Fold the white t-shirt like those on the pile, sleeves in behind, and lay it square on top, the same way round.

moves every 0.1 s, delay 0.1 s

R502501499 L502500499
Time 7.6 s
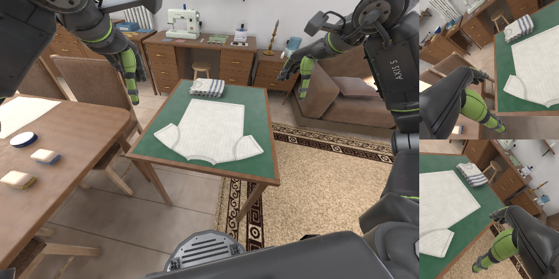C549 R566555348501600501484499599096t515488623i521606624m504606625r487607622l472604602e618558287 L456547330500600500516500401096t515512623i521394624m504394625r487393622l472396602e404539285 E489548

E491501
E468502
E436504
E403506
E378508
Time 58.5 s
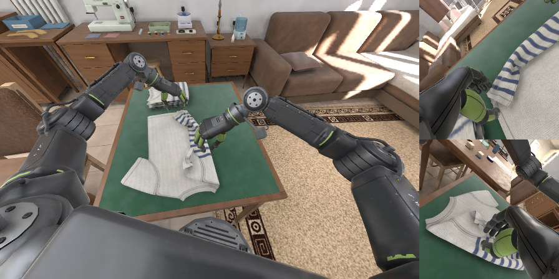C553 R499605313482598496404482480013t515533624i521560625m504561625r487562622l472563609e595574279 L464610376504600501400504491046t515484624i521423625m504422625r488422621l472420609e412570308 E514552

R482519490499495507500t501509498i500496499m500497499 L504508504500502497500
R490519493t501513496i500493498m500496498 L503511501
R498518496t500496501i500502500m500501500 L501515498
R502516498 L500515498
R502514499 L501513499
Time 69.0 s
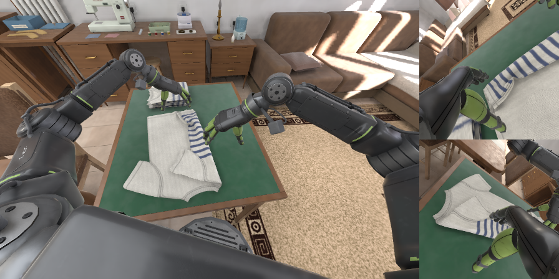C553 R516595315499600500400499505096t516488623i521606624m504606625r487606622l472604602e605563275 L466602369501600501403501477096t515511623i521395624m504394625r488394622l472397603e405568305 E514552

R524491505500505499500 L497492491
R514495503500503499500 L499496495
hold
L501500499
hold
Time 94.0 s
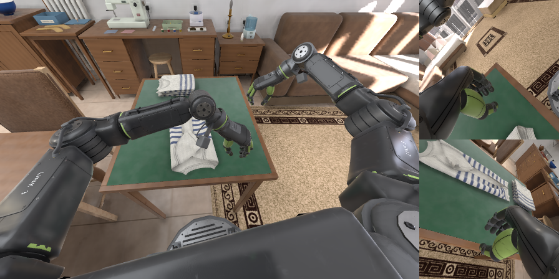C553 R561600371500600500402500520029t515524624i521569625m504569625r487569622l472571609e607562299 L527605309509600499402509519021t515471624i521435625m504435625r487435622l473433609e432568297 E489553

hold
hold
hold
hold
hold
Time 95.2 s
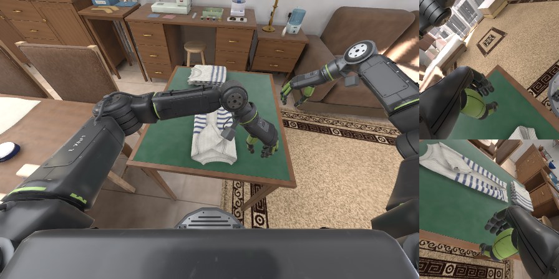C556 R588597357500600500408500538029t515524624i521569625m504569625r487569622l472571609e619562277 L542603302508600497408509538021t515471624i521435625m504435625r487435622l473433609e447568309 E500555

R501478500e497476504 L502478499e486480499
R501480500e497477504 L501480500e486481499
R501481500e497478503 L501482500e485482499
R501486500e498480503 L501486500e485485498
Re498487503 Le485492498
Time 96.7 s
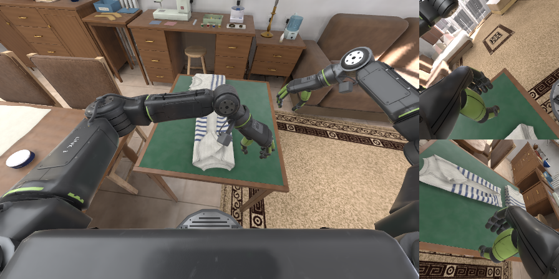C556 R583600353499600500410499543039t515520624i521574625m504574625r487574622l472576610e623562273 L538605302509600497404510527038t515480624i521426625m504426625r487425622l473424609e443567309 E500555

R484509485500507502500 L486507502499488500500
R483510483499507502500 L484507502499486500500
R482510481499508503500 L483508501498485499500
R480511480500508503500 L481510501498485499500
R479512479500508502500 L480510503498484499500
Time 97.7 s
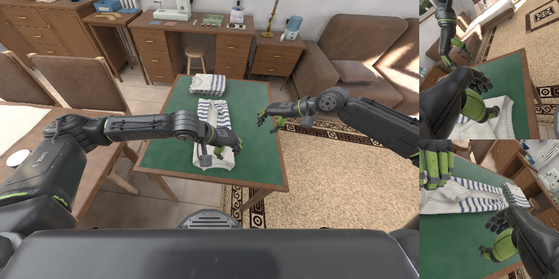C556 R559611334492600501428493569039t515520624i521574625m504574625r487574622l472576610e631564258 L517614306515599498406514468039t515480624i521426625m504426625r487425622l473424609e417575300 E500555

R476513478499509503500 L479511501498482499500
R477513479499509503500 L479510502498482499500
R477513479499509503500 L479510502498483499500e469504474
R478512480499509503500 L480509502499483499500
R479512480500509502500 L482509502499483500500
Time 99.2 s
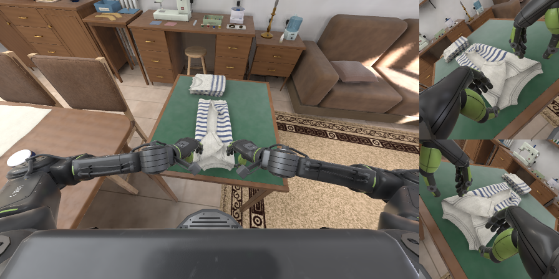C555 R525627307481598506465488593039t515520624i521574625m504574625r487574622l472576610e622585261 L488627310519598504460511409039t515480624i521426625m504426625r487425622l473424609e397589279 E500555

L502501500
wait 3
L503501500
L503502500
hold
L502501499
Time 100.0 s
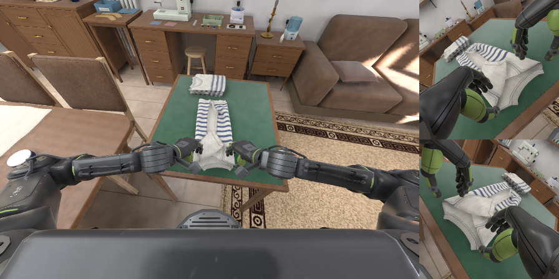C555 R525627307481598506465488593039t515520624i521574625m504574625r487574622l472576610e621586262 L489627310519598504460511409039t515480624i521426625m504426625r487425622l473424609e397589279 E500555

hold
hold
R502507500 L502506500
R502513500 L502511500
R501515500 L502513499
R500515500 L502513499
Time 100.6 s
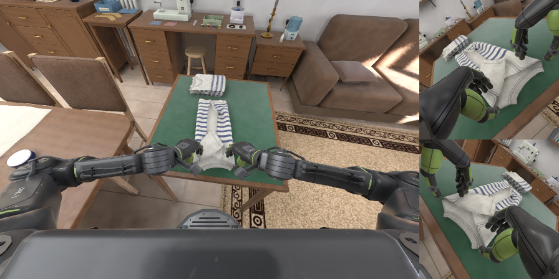C555 R525630307481598506465488593039t515520624i521574625m504574625r487574622l472576610e621587261 L489630310519598504460511409039t515480624i521426625m504426625r487425622l473424609e397590278 E500555

R501514500 L502514500
R501513501 L502513501
R502511501 L501510500
R502509500 L501508499e486493490
R501506500 L501506500
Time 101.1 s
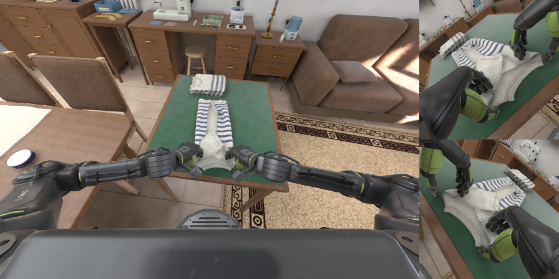C555 R525636308481598506465488593039t515520624i521574625m504574625r487574622l472576610e620590260 L489636310519598504460511409039t515480624i521426625m504426625r487425622l473424609e398593276 E500555

R501505500 L502504500
hold
R502504500499500500500
hold
R502504500
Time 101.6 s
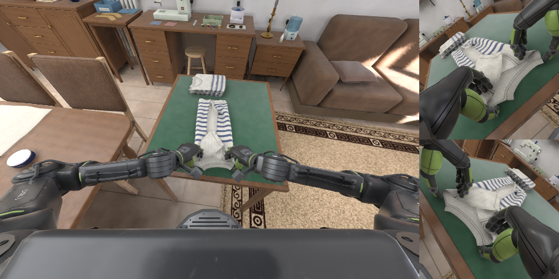C555 R524636308481598505465489593039t514519624i521574625m504574625r487575622l472576610e620590260 L489636311519598504460512409039t515480624i521426625m504426625r487425622l473424609e398592276 E500555

Rt501506500i500496500m500495500r500495500l500496500 Lt500495500i500504500m500505500r500505500l500504500
R501504501e488506512 L502503501
R501505502i500496500m500495500r500495500l500496500e488507513 L503503503t500495500i500504500m500505500r500505500l500504500
R501504503t500502500i500499500m500499500r500495500l500495500 L503503503i500501500m500501500r500506500l500506500
R502504502t500506499i500498500m500499500r500495500l500495500 L502503502t500493499i500503500m500501500l500506500
Rt501510498i500496499m500498499l500495500 L502503502t501489497i500505499m500502499r500504500
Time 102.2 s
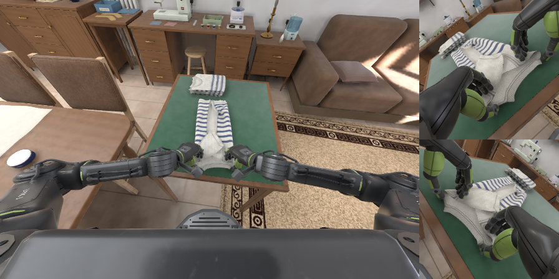C555 R524636308481598505465489593031t515524624i521569625m504569625r487569622l472571610e620589261 L489636311519598504460511409030t515476625i521431625m504432625r487431622l472429609e398592277 E500555

R502504502r500497500 Lt501490498r500503500l500503500
Rt500507499i500496499m500498500r500497500l500498500 Li500504499m500502500r500503500l500502500
Lt500499500i500501500
Rr500498500l500498500 Lt499501501r500502500l500502500
Rt500499500m500499500r500497500l500498500 Lt499503501r500502500
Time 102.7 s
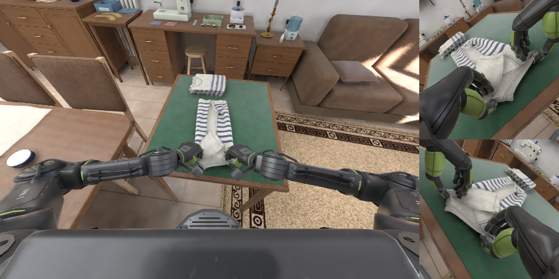C555 R524636309481598505465488593016t516534623i521565624m504566624r487564622l472566610e620589261 L490636312519598504460512409016t516466622i521436624m504434624r487436622l472435609e398593277 E500555

Rt500499500i500499500l500498500 Lt500501500m500501500r500502500l500502500
R501504501t500502499i500498500m500498500 L502502501t500496499i500503500m500503500r500503500
R501504502i500498500 L502502502t500494499
R501504502i500498500 L502502502
R501504502t500502500m500499501r500499500l500499500 L502502502t500496500i500503500m500502500r500502500l500502500
R501503501i500499500 Lm500502500r500502500
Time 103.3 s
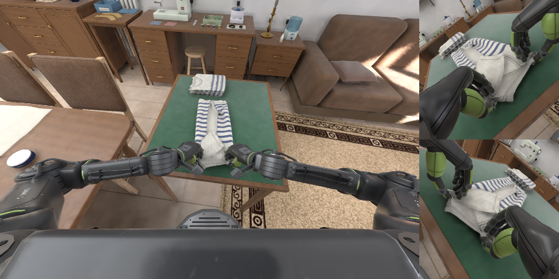C555 R524637310481598505465488593012t516536622i521562624m504563624r487561622l472564610e619590262 L490636313519598504460512409010t516463622i521438624m504437624r487440622l472437609e399593277 E500555

Rt500502500i500499500l500498500 Lt500497499i500503499m500502500r500502500l500503500
Rt500503500i500498500m500500501r500499500 Lt500497499m500503500r500502500l500503500
Lt500499500i500501500m500502500r500502500
Ri500498500m500499500r500499500l501498500 Lt499501501
Rt500503499i500498500m500499500r500498500
Rl500498500 Lt499502500r500502500l500501500
R502504500i500498500m500499501 L501503500t500499500i500501500m500502500
R501504501 L502503501t500496499i500502500r500502500
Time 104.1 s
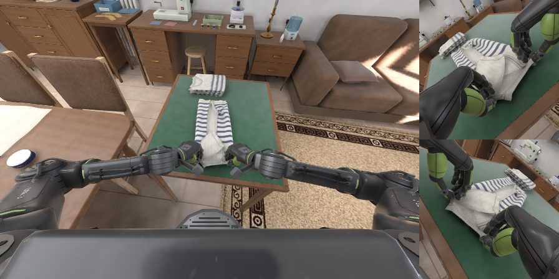C555 R523636310481598505465488593006t516539622i521559624m504560624r487558621l472560610e619590262 L490636313519598504460512409006t516462623i521442624m504440624r487443622l472442609e399592277 E500555

R501504503r500499500 L502503502m500502500
R501505503t500502500m500499500r500499500l500499500 L502503503t500496499i500502500m500502500r500502500l500501500
R501505502i500499500r500499500 Lt500496499m500502500
Rt500503500i500499500 L502503501i500502499m500502500l501502500
R502504501i500498500m500500501r500499501l500499500 L502503501t500496499i500503499r500501500
Rt500504499 Lm500502500
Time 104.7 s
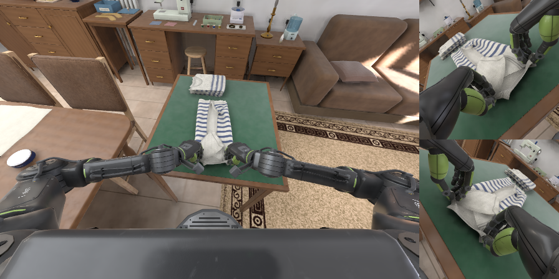C555 R523637311481598505465488593003t516540622i521557624m504558623r488556621l472558610e618590263 L491636314519598504460512409001t516459623i521444624m504443624r487446621l472444609e399592278 E500555

Ri500498499m500499501l500498500
Ri500497499r500499500 Lt500495499l500501500
R502505500
R502504500t500507498i499496499m500499500 L501502500t500492497i499505499m500502499r500501501
R502500500t501515494i499492497m500496499 L501499500t501484493i499509497m500505498l500501500
R502496500t501519492i499490496m500495498l501499500 L501495501t501480491i499512496m500506498
R502490502t502519492i500489496r500499500 L502490502
R502486503t501511496i500493498m500497499 L502485503t501488495i500509497m501503499r500501499l500501500
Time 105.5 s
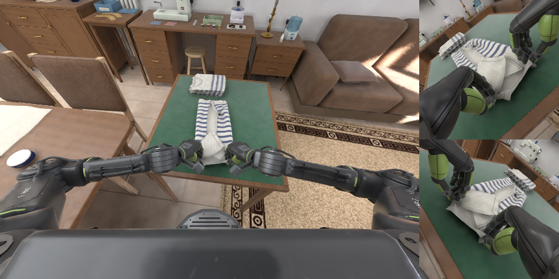C555 R523635311481598505465489593000t516541622i521556624m504556624r488554621l472556610e619590263 L490635314519598504460511409000t516457622i521444625m504445624r487448622l473446609e399592278 E500555

R501482504499500500500t500505498i500496499m500498500r500499500l500499500 L502481504499500500500t500494498i500506498m501502500r500501500
R501479507498500500500t500506498i499495499r500499500l500499500 L501478506498500500500r500501500l500501500
R501477509498500500500m500497499r500499500 L502476508498500500500r500501500
R501475511498500500500l500499500 L502474510498500500500l500501500
R501474513497500500500i500495498r500499500e485489528 L502473512497500501500e488476503
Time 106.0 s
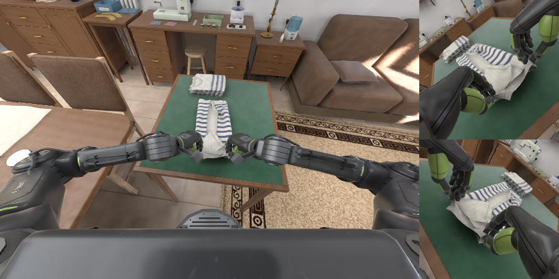C555 R523624315482598503465491593000t516541623i521556625m504556625r488552621l473554610e619585267 L491624317519598502460509409000t516457623i521444625m505445625r488449622l473447609e400587283 E500555

R502474515e485487528 L501474514497500501500e488475503
R503474516498499500500 L502474517498500500500
R503475517497500500500 L503474518498500500500
R502476518 L502475519498500500500
R501478518498500501500 L501478520498500500500
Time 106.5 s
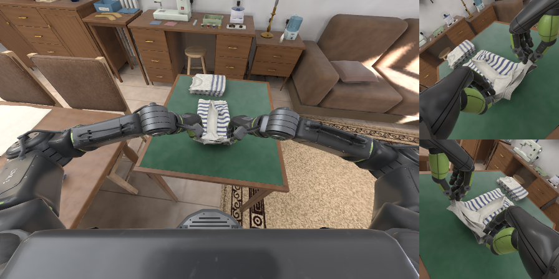C555 R524610323482598498465495594000t516541623i521556625m504556625r488552621l473554610e617577275 L491609326518598497460505408000t516457623i521444625m505445625r487449622l473448609e402577290 E500555

R502481518 L501482519498500500500
R502484518498500500500 L502485517498500500500
R501488516497500500500 L501488515498500500500
R501491514 L501490513498500500500
R501494511 L501494509
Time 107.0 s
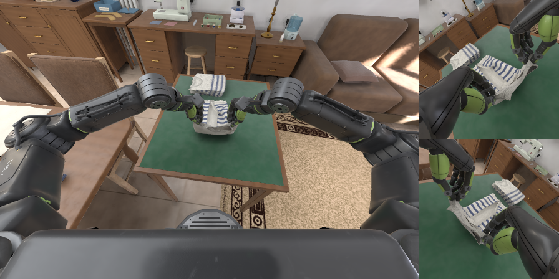C556 R524599333481598494465499594000t516541623i521556625m504556625r488552621l473554610e614572281 L491599336518598493460501408000t516457623i521444625m505446625r487449622l473448609e405570295 E500555

R501497507 L501497506
R501500503 L501499503
hold
hold
hold
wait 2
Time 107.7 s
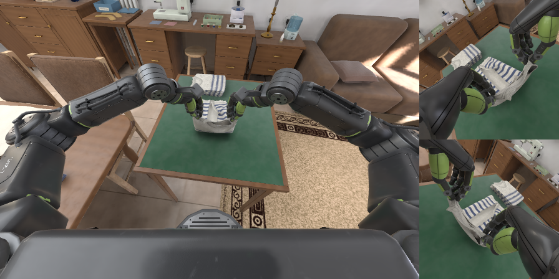C556 R523597336481598494465499594000t516541623i521556625m504556625r488552621l473554610e612572283 L491597339519598492460500408000t516457623i521444625m505446625r487449622l473448609e406569296 E500555

R502502499
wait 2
R502501500
R502501500499500500500 B505500500
B516500500
B528500500
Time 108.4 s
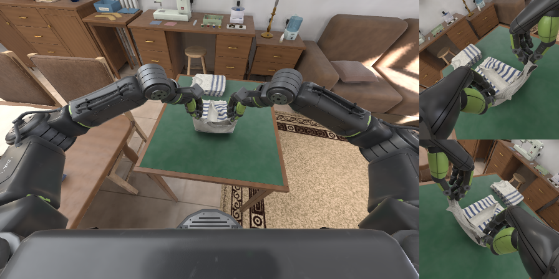C555 R524598337481598493465500594000t516541623i521556625m504556625r488552621l473554610e613572283 L491597339519598493460501408000t516457623i521444625m505446625r487449622l473448609e406569297 E500555

B536500500
B535500500
L502502501499500500500 B526500500
B512500500
hold
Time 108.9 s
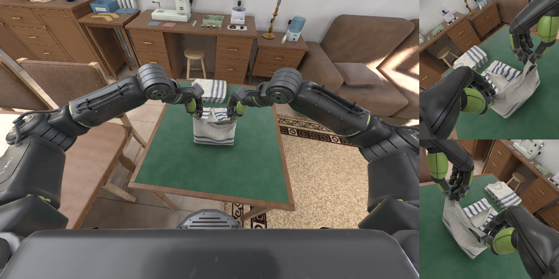C556 R524598336481598492465501594000t516541623i521556625m504556625r488552621l473554610e612571280 L491598338518598491460499408000t516457623i521444625m505446625r487449622l473448609e406569293 E500555

hold
hold
hold
hold
hold
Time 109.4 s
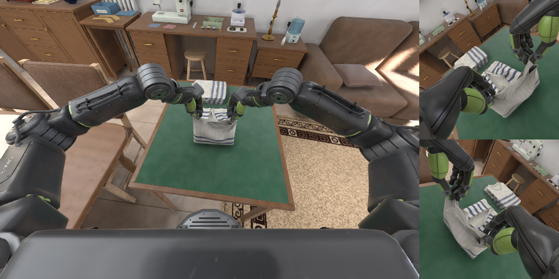C555 R524597337482598493465500594000t516541623i521556625m504556625r488552621l473554610e612572283 L491597339519598492460500408000t516457623i521444625m505446625r487449622l473448609e407569297 E500555

hold
hold
hold
hold
hold
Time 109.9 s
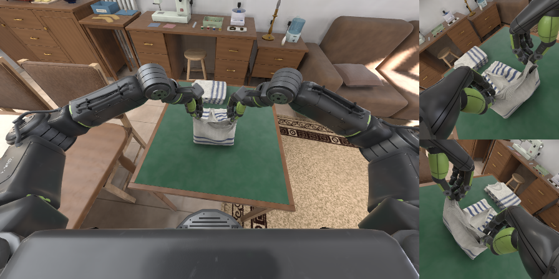C556 R524598336481598493465500594000t516541623i521556625m504556625r488552621l473554610e612572283 L491597339519598492460500408000t516457623i521444625m505446625r487449622l473448609e406569296 E500555

R501501499 L502500499
hold
hold
hold
hold
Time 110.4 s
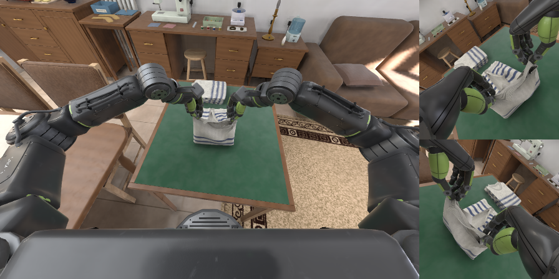C556 R523598336481598493465500594000t516541623i521556625m504556625r488552621l473554610e612572283 L491597339519598492460500408000t516457623i521444625m505446625r487449622l473448609e406569296 E500555

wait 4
R503501505 L501502505
R503501511 L501503511
R502503518 L501504518
R501506524 L501506524499500500500
R501510527499500501500 L501509528
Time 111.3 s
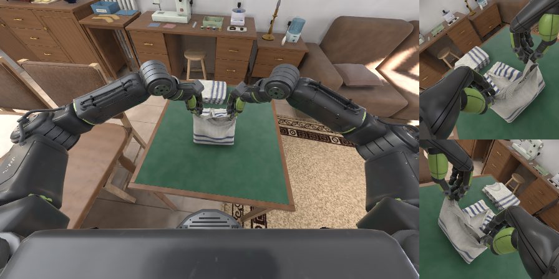C556 R524598342481598493465500594000t516541623i521556625m504556625r488552621l473554610e611572284 L491598345518598491460499408000t516457623i521444625m505446625r487449622l473448609e408569297 E500555

R501512529t500509497i499494498m500497499 L501512530499500500500
R501516530499500500500t500507497i499495498 L502516531499500500500t500492497i499507498m500503499
R502518531498500500500t501510497i499494498 L502519531499499500500t500489496i499508497m500503498
R502520530498500500500t501512495i500492497m501496498 L501521530498499500500t501487495i499510497m500504498
R501521529498500500500t501515494i500491497 L501521528498500500500t501484494i499511496m500505498r500501500
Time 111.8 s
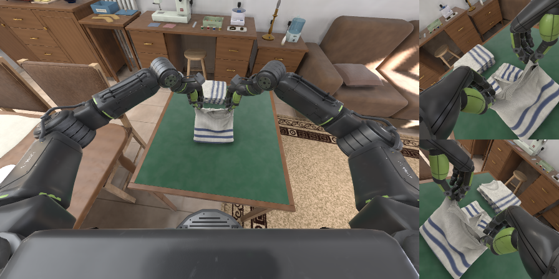C556 R524606359481598489465504594000t516541623i521556625m504556625r488552621l473554610e603574289 L492606362518598488461496408000t516457623i521444625m504446625r487449622l473448609e415571300 E500555

R501523528498500500500t502517493i500489496m501495498l500499500 L501522526499500500500t501482492i499513495m500505498
R501523526499500500500t502519492i499488496m500494498 L501524525499500500500t502479490i499514494m500506497l500501500
R501523524499500500500t502521491i499488495 L501524524498500500500i499515494r500501500
R501522523498501500500i498487495m500493497r500499500 L501522522498500500500
R501521520498501500500l500499500 L501520520499500500500
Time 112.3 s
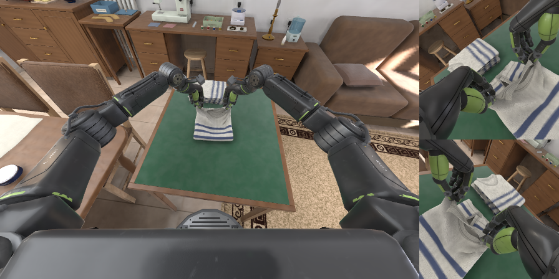C556 R525618374481597485465508593000t516541623i521556625m504555625r488551621l472553610e592577295 L492619376518597483460492409000t516456623i521444626m504447625r487451622l472449609e427574303 E500555

R501519517499500500500t502522490 L501518518499499500500
R502517513499500500500r500499500 L501516515498499500500
R502515510498500500500 L501514511
R501512508t502518492i500488495 L501511508499500501500
R500508506t502516494i500489496m500495498 L501509505
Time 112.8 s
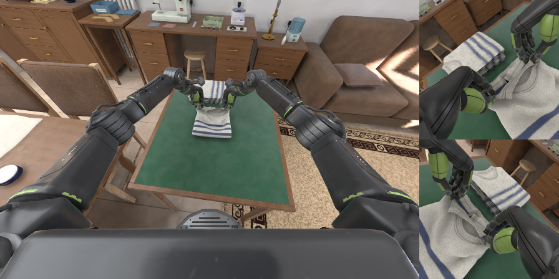C556 R525627382481596481465512593000t515542623i520556625m504555625r488550621l472552610e580578299 L492628385519596480460489409000t516456623i521444626m504447625r487451622l472449609e439575306 E500555

Rt501514495i500490497 Lt501486494i499511496m501504498
Rt501508497i500493498m500497499 L501502499501500500500t500493497i500507497m500502499
R501501499t501509497m501496499
Rr500499500l500499500
hold
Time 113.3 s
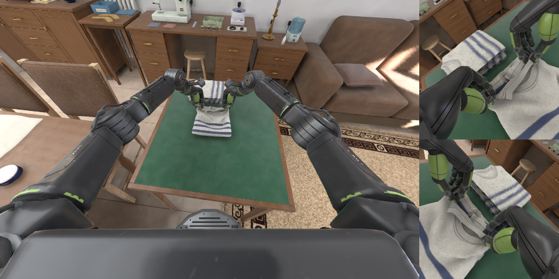C556 R525629383481596481465511593000t516541624i520556626m504555625r488550621l472552610e577578300 L492629386518596480460489409000t516457623i521444625m504447625r487451622l472449609e442575306 E500555

Li499507498
hold
R501500499
L501499498
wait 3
R500501499t500508497i500494498m500498498r500502500l500502500 L501501500t500494498i499505498m501501500r500498500l500499500
R500502501t500499499i500501499m500504499r499509501l500506500 L501501501t500503500i500498499m500495500r500492501l498492500
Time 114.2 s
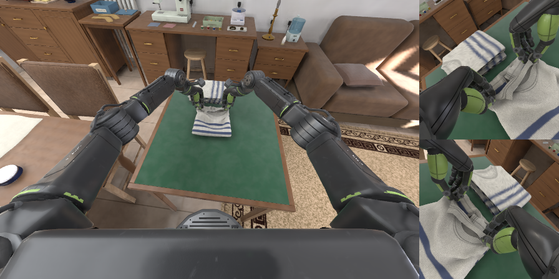C556 R525629384481596481465511593000t516541624i520556626m504555626r488549621l472551610e577578300 L492629386518596480460489409000t516457623i521445626m504447625r487451622l472449609e442575306 E500555

R502502503501500500500t499489501i500509500m500510500r500512500l499514500 L500501503501500500500t499513501i500491500m500488501r500488500l499486500
R503501505502500500500t499486501i500511500m500511500r500516501l500516500 L499500505502500500500t499516501i500488500m500487500r500484501l500485500
R504500507504500500500t499487501i500510500m500509500r501511500l500510500 L498499507503500500500r500489499l501489500
R504499508505500500500t500493500m500504500r500507500l501506500 L498497508504500500500m500496500r500493500l501494500
R504497507504500501500t500498500 L498496508505500500500i500499500
